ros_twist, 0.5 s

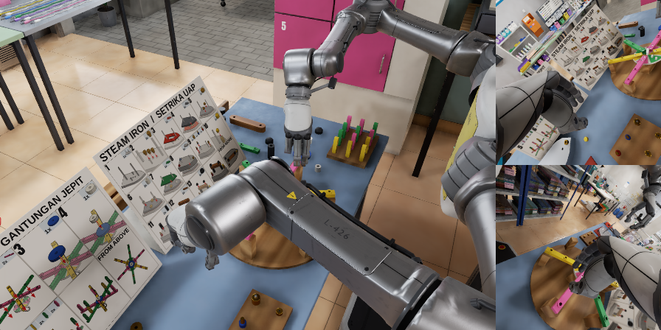R 475 106 155, -2 4 -100, -37 93 4, 28, tips 15 28 134, 26 73 136, 7 73 135, -11 44 71. L 484 532 244, 0 0 -100, -92 40 0, 32, tips 15 -27 134, 25 -75 135, 7 -75 135, -11 -44 71. Base. Camera 205 849 804, 38 -65 -66, -87 -48 -2

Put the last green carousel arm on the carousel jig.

right_twist: {linear: {x: 0.163, y: -0.106, z: -0.008}, angular: {x: 0.02, y: 0.00, z: -0.30}}
right_gripper: {position: 0.028}
right_thumb: {thumb_x: 0.000, thumb_y: 0.000, thumb_z: 0.000}
right_index: {index_x: 0.000, index_y: 0.000, index_z: 0.000}
right_middle: {middle_x: 0.000, middle_y: 0.000, middle_z: 0.000}
right_ring: {ring_x: 0.000, ring_y: 0.000, ring_z: 0.000}
left_twist: {linear: {x: 0.000, y: 0.000, z: 0.000}, angular: {x: 0.00, y: 0.00, z: 0.00}}
left_gripper: {position: 0.032}
left_thumb: {thumb_x: 0.000, thumb_y: 0.000, thumb_z: 0.000}
left_index: {index_x: 0.000, index_y: 0.000, index_z: 0.000}
left_middle: {middle_x: 0.000, middle_y: 0.000, middle_z: 0.000}
left_ring: {ring_x: 0.000, ring_y: 0.000, ring_z: 0.000}
cmd_vel: {linear: {x: 0.000, y: 0.000}, angular: {z: 0.000}}
